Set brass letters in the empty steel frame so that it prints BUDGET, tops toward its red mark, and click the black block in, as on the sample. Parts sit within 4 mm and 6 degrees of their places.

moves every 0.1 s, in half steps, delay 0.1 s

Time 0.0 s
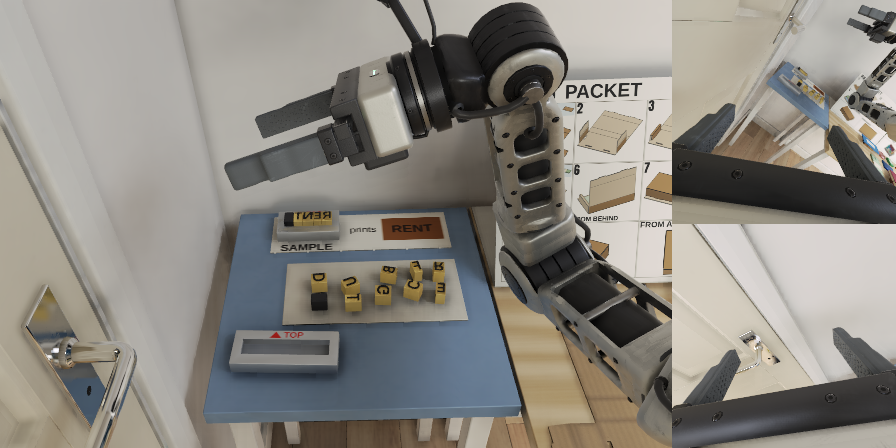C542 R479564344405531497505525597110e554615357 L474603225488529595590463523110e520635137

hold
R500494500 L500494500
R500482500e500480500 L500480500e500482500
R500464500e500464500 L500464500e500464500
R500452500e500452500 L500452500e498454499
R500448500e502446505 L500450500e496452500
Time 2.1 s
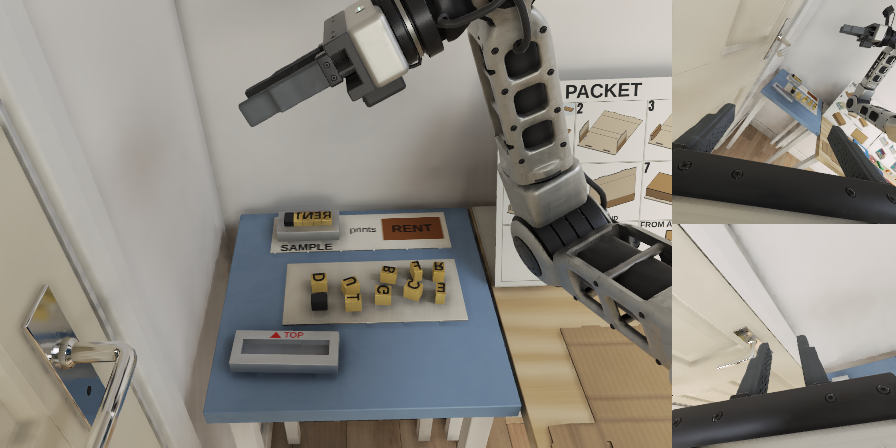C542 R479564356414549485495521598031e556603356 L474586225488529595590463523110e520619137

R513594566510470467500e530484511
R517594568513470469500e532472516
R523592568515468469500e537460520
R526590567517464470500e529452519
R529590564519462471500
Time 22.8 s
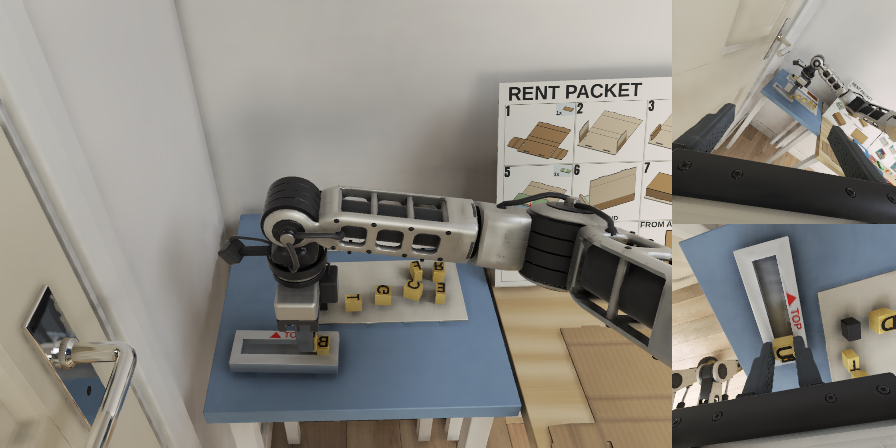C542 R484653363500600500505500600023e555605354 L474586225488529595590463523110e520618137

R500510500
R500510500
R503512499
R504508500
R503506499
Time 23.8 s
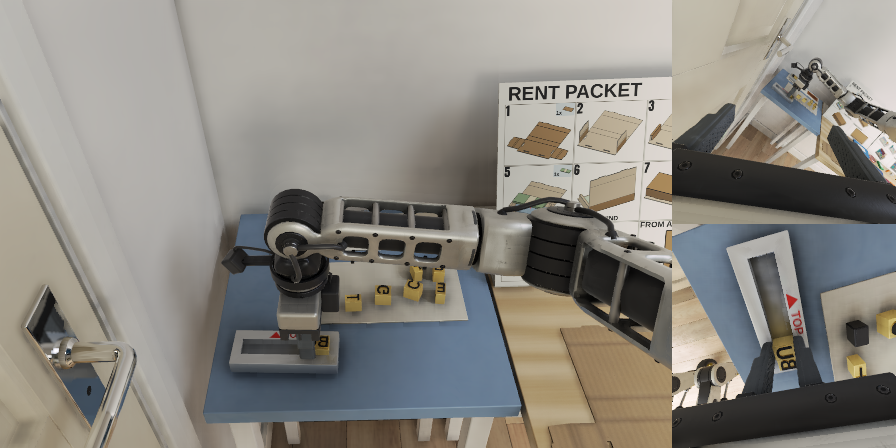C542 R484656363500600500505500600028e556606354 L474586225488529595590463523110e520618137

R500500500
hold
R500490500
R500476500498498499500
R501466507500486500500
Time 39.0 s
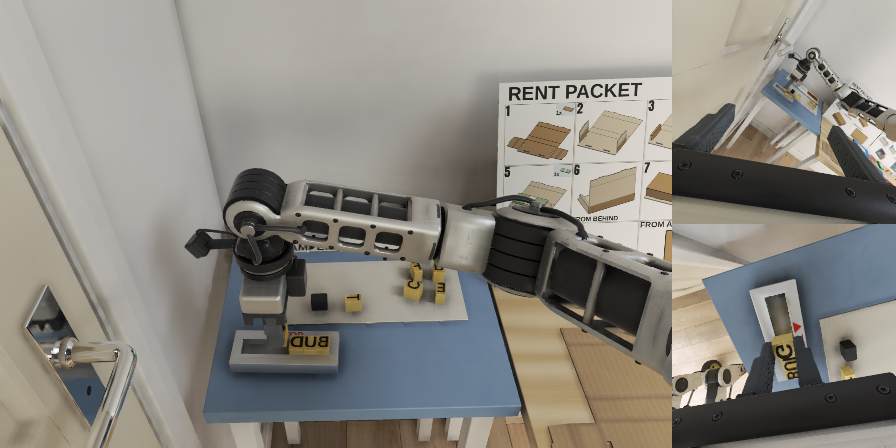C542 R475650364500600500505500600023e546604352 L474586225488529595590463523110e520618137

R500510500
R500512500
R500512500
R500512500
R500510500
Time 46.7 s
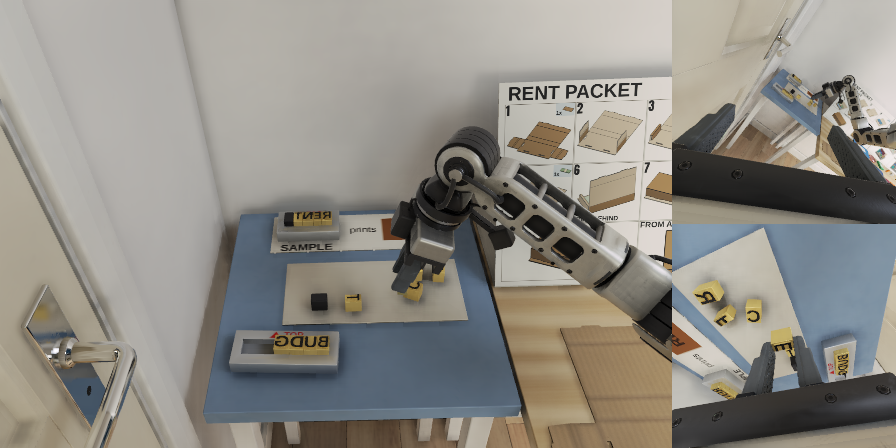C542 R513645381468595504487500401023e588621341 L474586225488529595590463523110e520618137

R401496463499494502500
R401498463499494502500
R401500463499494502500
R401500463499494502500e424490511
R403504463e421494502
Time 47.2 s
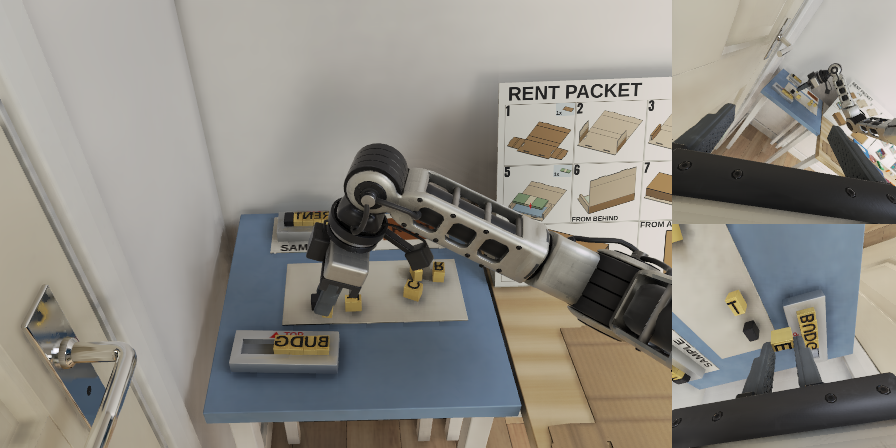C542 R484645370468595502493500400023e567617348 L474586225488529595590463523110e520618137

R411506465502496501500e424498494
R433512474
R458516482499498502500
R478516491
R493514497
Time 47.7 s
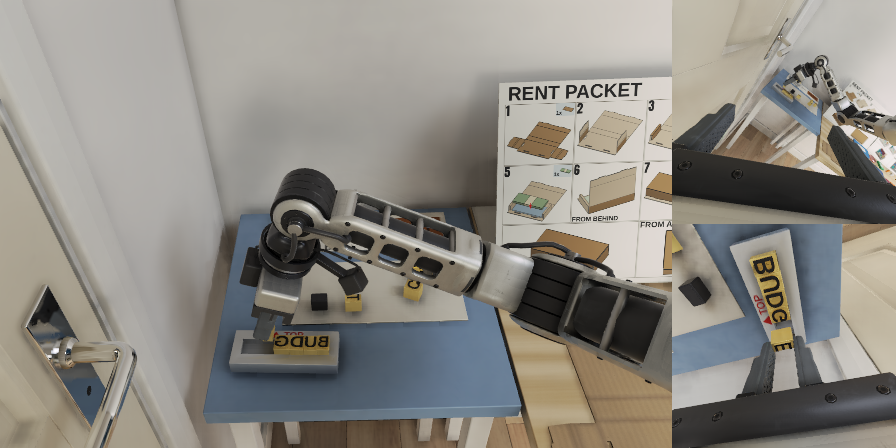C542 R469648364468595502495500400023e554617347 L474586225488529595590463523110e520618137

R498508499
R500504500
hold
hold
R502500501
R504502502
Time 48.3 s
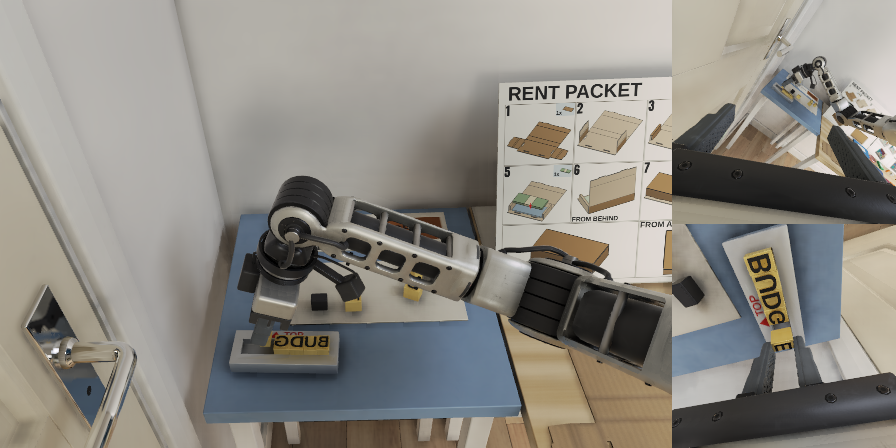C542 R469649364467595502495500400023e554618346 L474586225488529595590463523110e520618137

R504504502
R502508501
R500510500
R500512500
R502512501
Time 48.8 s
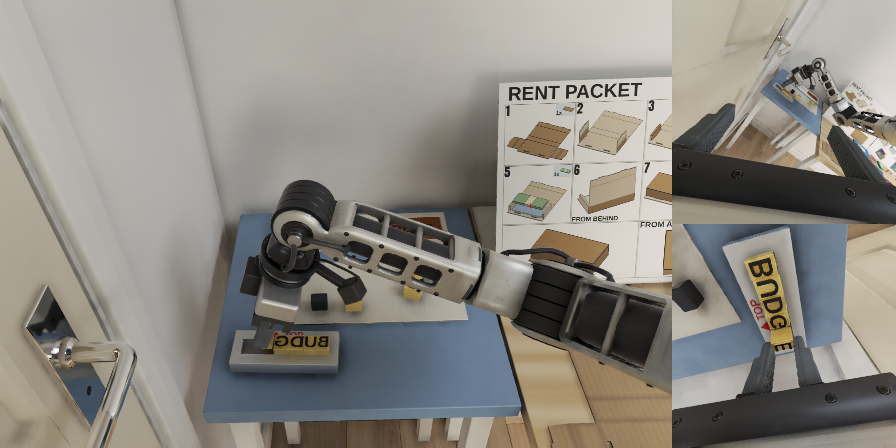C542 R469651364467595502495500400023e554618346 L474586225488529595590463523110e520618137

R503512499
R500510500
R498510499
R500510500
R502514501
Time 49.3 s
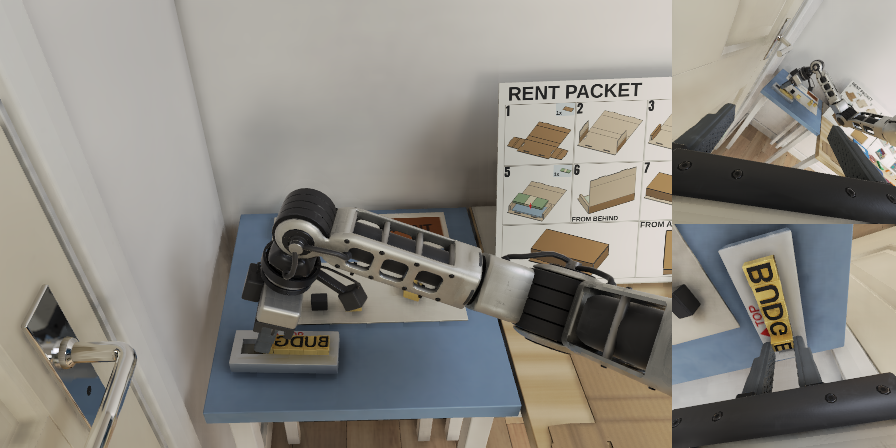C542 R469654364467595502495500400023e555619345 L474586225488529595590463523110e520618137

R504510500
R504506500
R503506499
hold
hold
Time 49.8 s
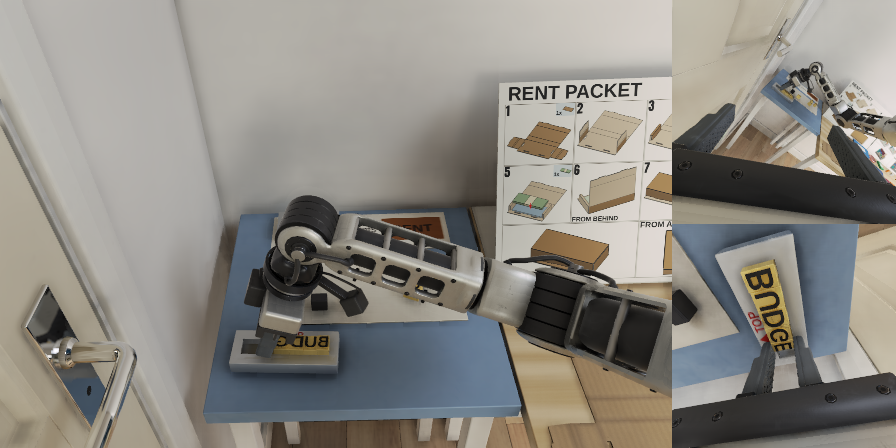C542 R469656364467594502495500400023e556620345 L474586225488529595590463523110e520618137

R502502501501500498515
R502502501501500498508
hold
hold
hold
R500488500
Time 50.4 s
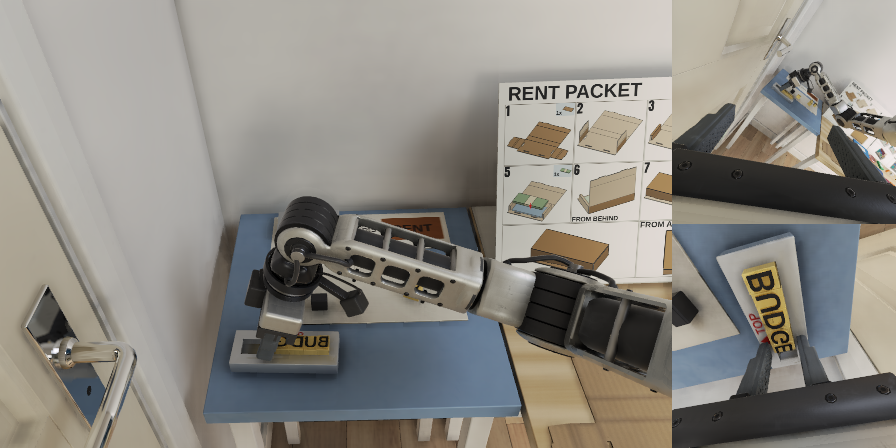C542 R470656364468595502495501400031e556620345 L474586225488529595590463523110e520618137

R502474501498498499500
R510466502500488496500
R522468505500474489500
R534476512501458483500
R545484517503446477500
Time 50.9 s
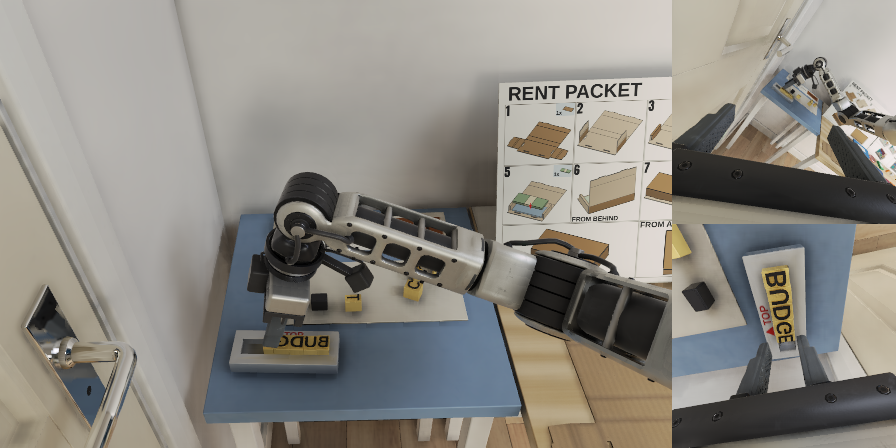C542 R474649366475597497513500401031e555614349 L474586225488529595590463523110e520618137

R548492520506438474500
R545494521511436474500
R541496522512436477500
R540498523516438478500
R537500526519438480500
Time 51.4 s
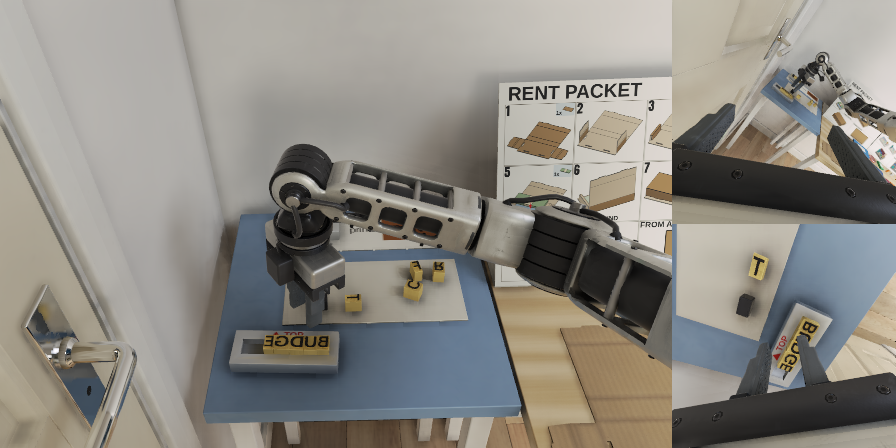C542 R485647371497600498561500421031e555606354 L474586225488529595590463523110e520618137

R536500528520436483500e516478513
R535502530521436485500
R536502533523438486500
R536504537524440490500
R536508539524440495500e554470512
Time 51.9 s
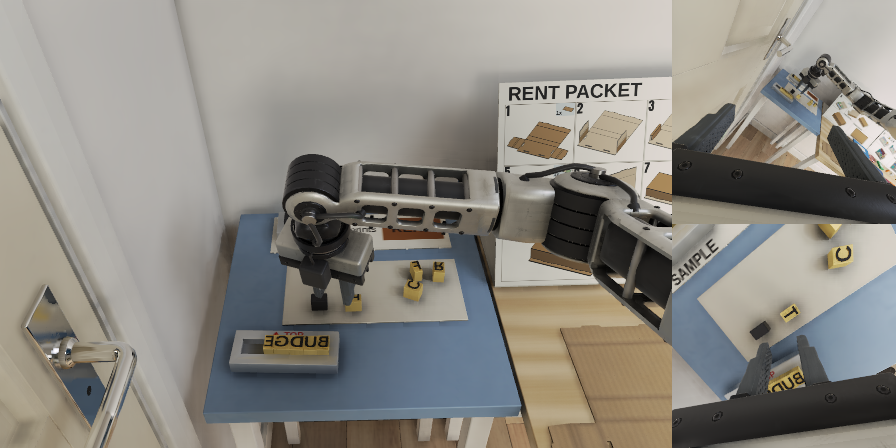C542 R496648380506597522596500473031e564595359 L474586225488529595590463523110e520619137

R529514534521452496500e548484505
R520520526514468497500e534492501
R511518515507482499500e517496501
R504516506
R500510500
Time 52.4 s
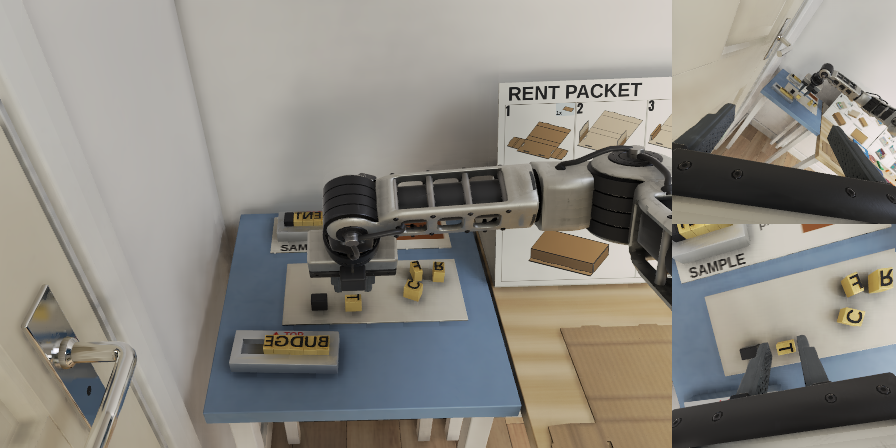C542 R500652386500594534600500500031e572593360 L474586225488529595590463523110e520619137

hold
hold
hold
R500504500
R500508500
R499512502
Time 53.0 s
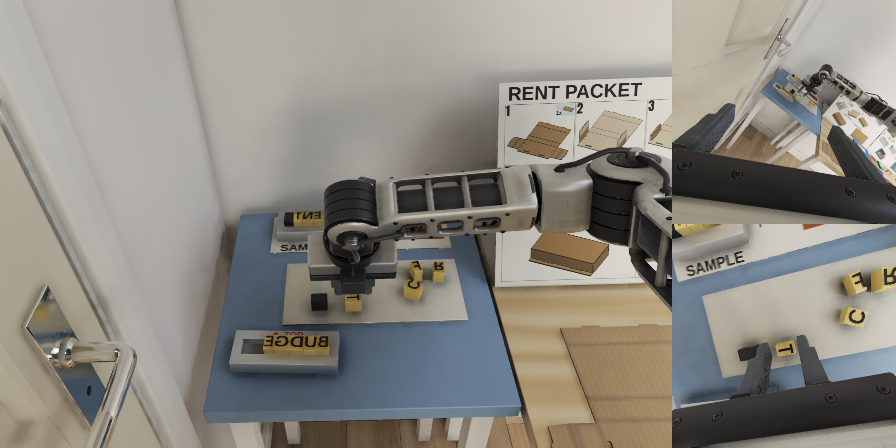C542 R500653385500594534600500500031e571594360 L474586225488529595590463523110e520619137

R500512500
R500512500
R500512500
R500512500
R500510500
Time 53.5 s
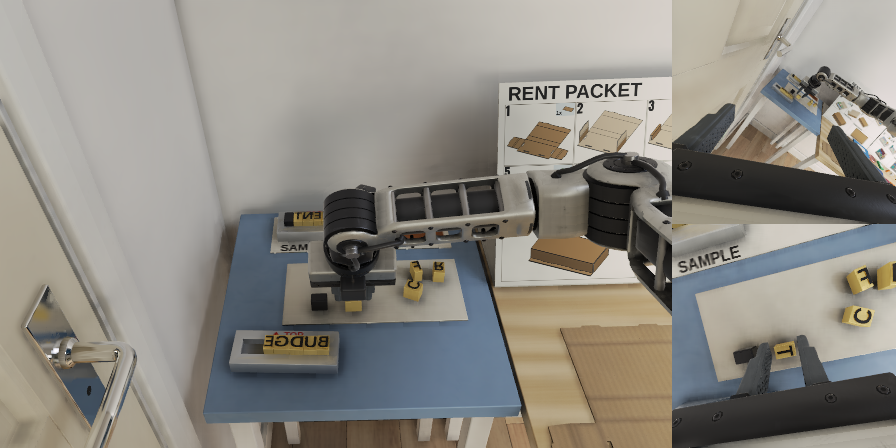C542 R500657385500594534600500500031e571595359 L474586225488529595590463523110e520619137

R500506500
hold
hold
R500502500500500500487
hold
R500500500
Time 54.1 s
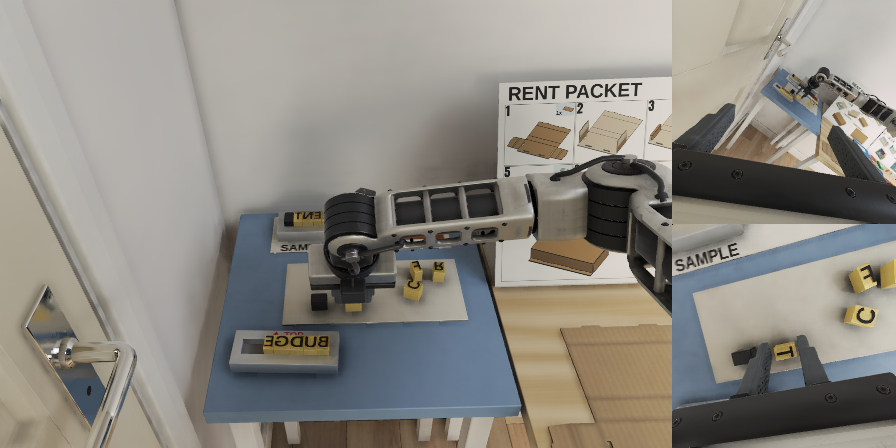C542 R500657385500594534600500500023e571595359 L474586225488529595590463523110e520619137

hold
R500492500500500500494
R500472500
R497456501500494500500
R487450499500484500500
R474456494500468500500
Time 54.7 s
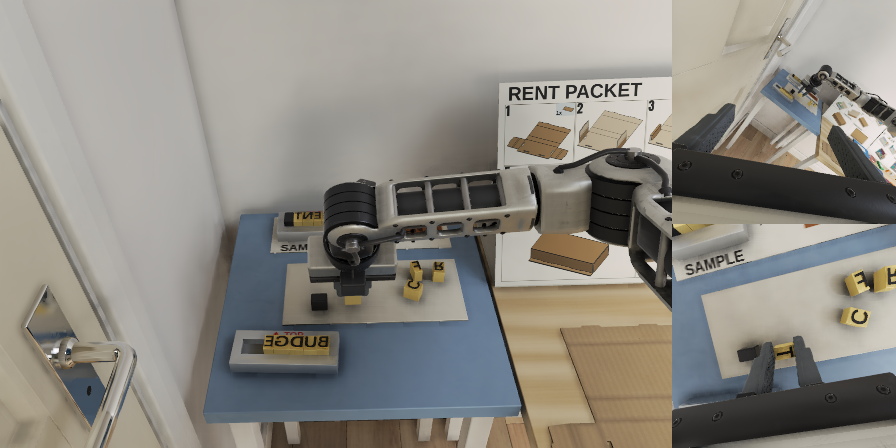C542 R500652386499594534600500502023e571593360 L474586225488529595590463523110e520619137

R453468487500450500500
R439480481500436500500
R436486477499430502500
R441492475499426502500
R444496472500426500500
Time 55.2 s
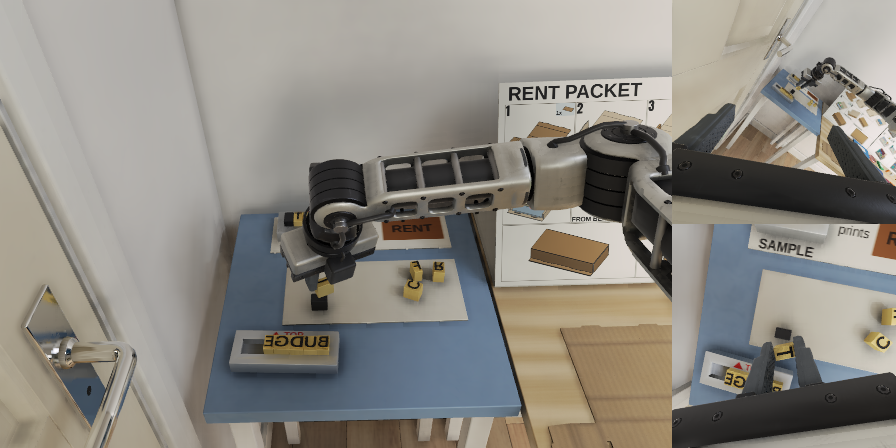C542 R486645381482594529585500553023e567586362 L474586225488529595590463523110e520619137

R446498469500426500500
R448500463499426502500
R451502457499428502500
R449504452500430500500
R453508452500438500500
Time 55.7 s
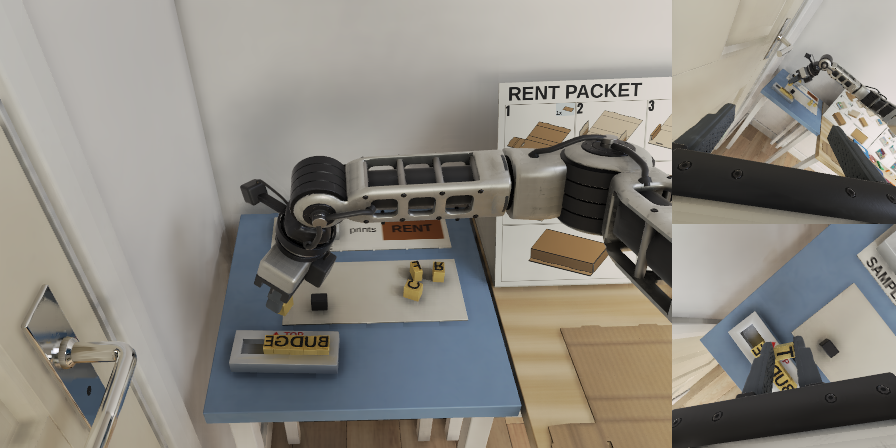C542 R472644371468594511533500594023e561594360 L474586225488529595590463523110e520619137

R464514461500456500500
R480518476502474501500
R491516490
R499512497499498502500
hold
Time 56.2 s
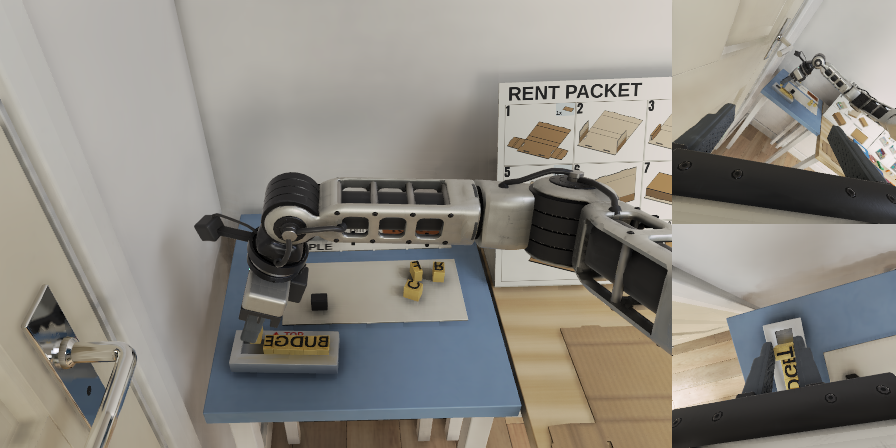C542 R465648364466594502505500600023e556599357 L474586225488529595590463523110e520618137

hold
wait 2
R500500500
R500504500
R500506500
R500510500
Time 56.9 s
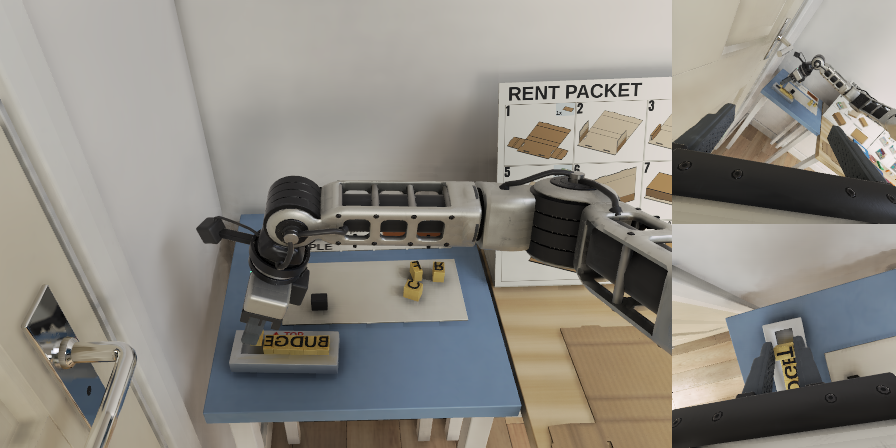C542 R466649364466594502505500600023e556599357 L474586225488529595590463523110e520619137

R500510500
R500512500
R500512500
R500512500
R500510500
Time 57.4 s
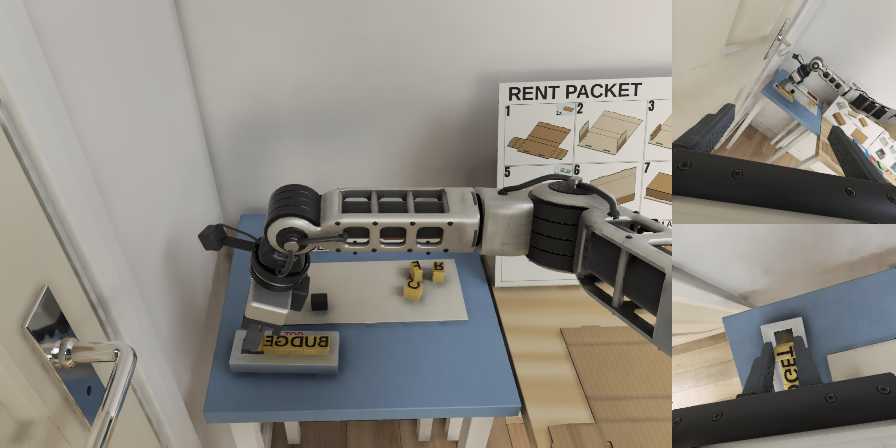C542 R466652364466594501505500600023e556600357 L474586225488529595590463523110e520619137

R500510500
R500512500
R502510501
R504508500
R504504500
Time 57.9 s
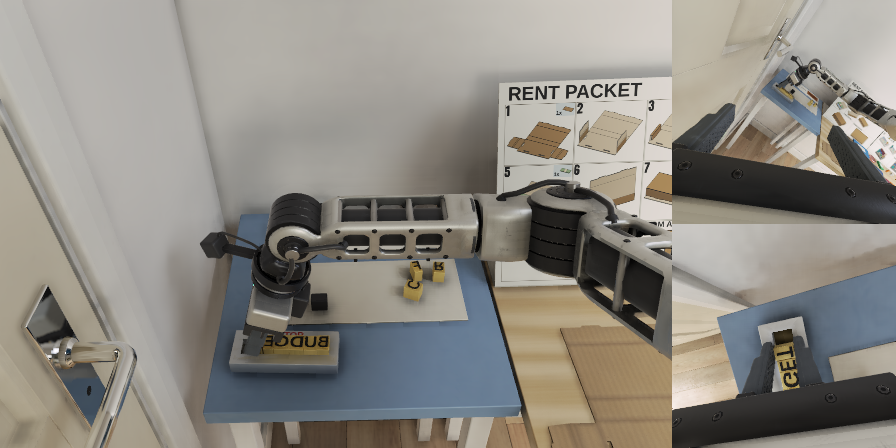C542 R466655364466594502505500600023e556601356 L474586225488529595590463523110e520619137

R502504501
hold
hold
R501500498501500498514
R501500498501500498508
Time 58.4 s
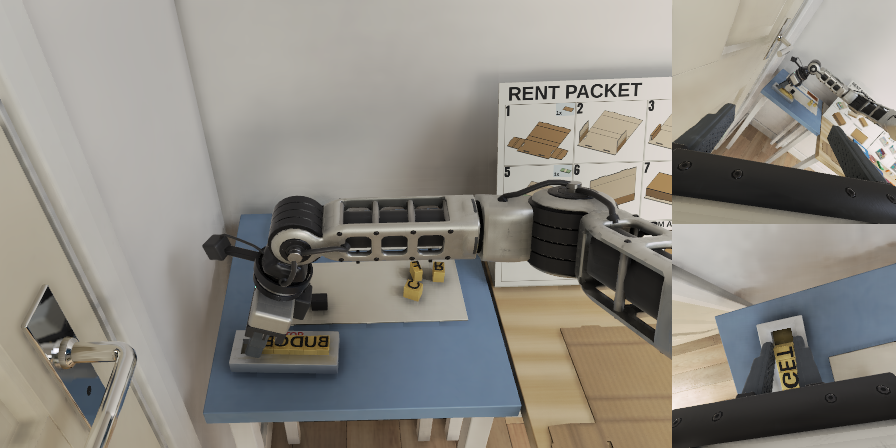C542 R466656364465594501505500600023e557601357 L474586225488529595590463523110e520619137

R500500500
hold
hold
R500490500
R500474500
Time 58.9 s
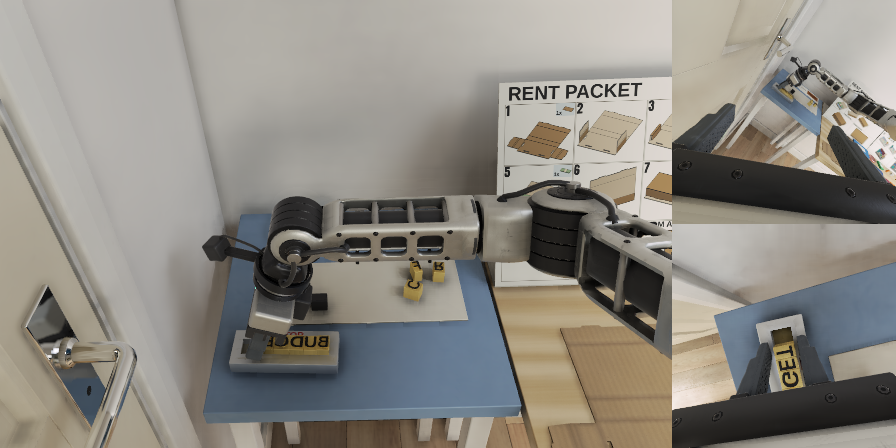C542 R466655364466594502505500600031e557601357 L474586225488529595590463523110e520619137

R505466504500512500500
R512466514500528500500
R521474522500544500500e518484508
R531482530500558500500
R534490534500566500500
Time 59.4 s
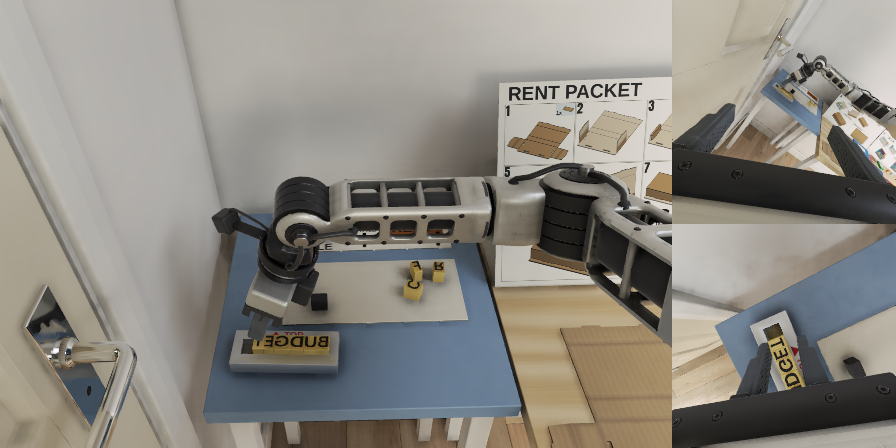C542 R470648369468594512535500594031e560596359 L474586225488529595590463523110e520618137

R533494536500570500500
R532498533500570500500
R530500532502570501500
R530500532502570501500
R532502533500570500500
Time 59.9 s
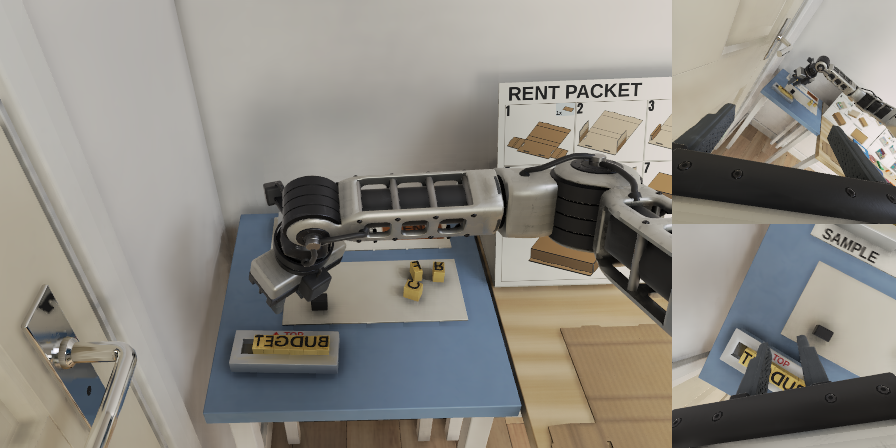C542 R479647377481594530584500554031e561595359 L474586225488529595590463523110e520618137

R534504534500568500500
R535508536500566500500
R530514532500554500500
R519520521500538500500
R511520511501522498500
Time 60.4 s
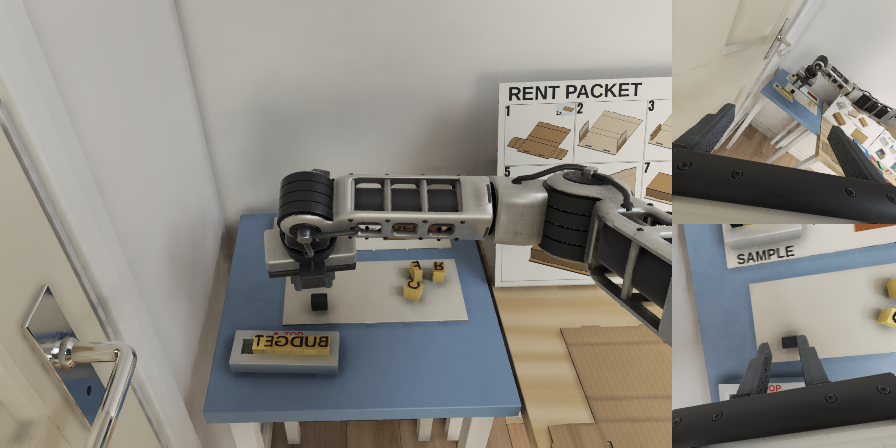C542 R486649385497594535600500507031e560598358 L474586225488529595590463523110e520618137

R505516504
R502510501
hold
hold
hold
R500504500501500503500
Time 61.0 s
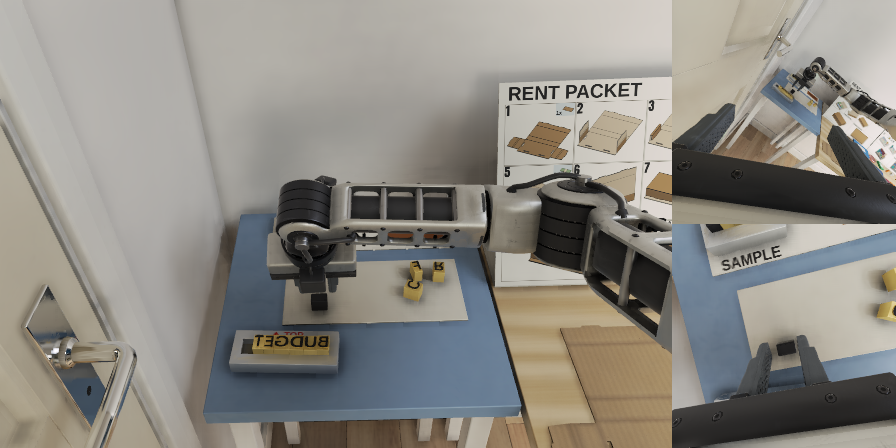C542 R487652386500594535600499501031e559600357 L474586225488529595590463523110e520618137

R500508500
R500510500500502500500
R501512498
R500512500500500500500
R500512500e500512496
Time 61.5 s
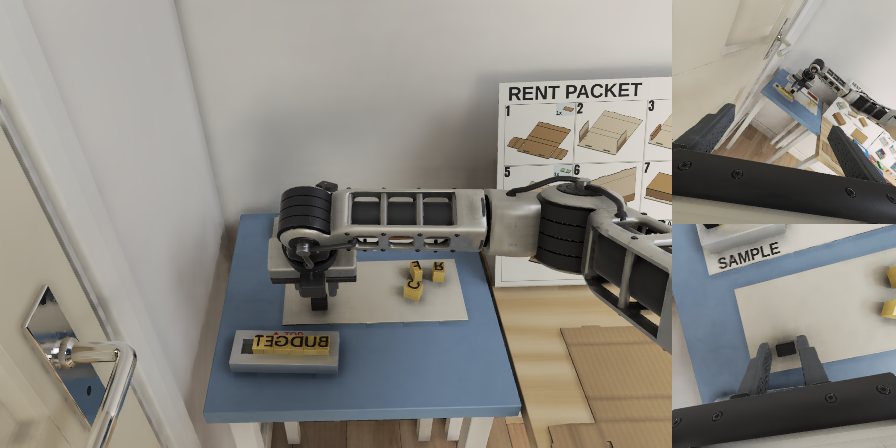C542 R487654386500594535600500500031e559601357 L474586225488529595590463523110e520618137

R500512500
R501512498
R500508500
hold
hold
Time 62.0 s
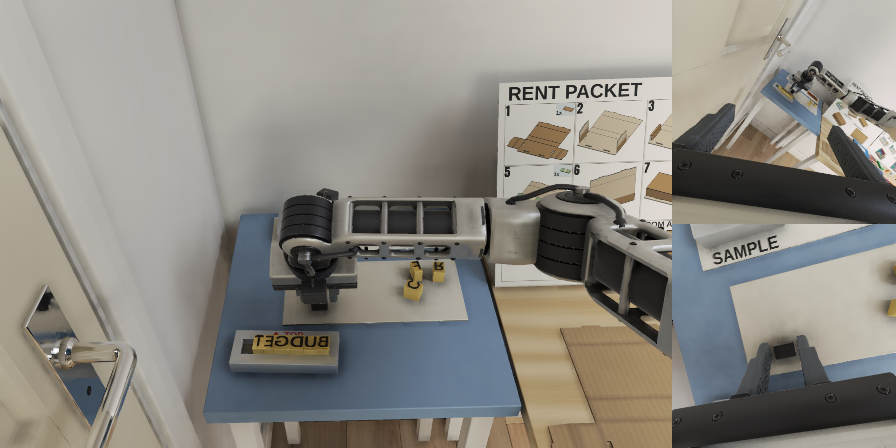C542 R487657386500594535600500500031e559603356 L474586225488529595590463523110e520619137

R500498500500500500484
hold
hold
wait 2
R500488500
R500468500500500500490
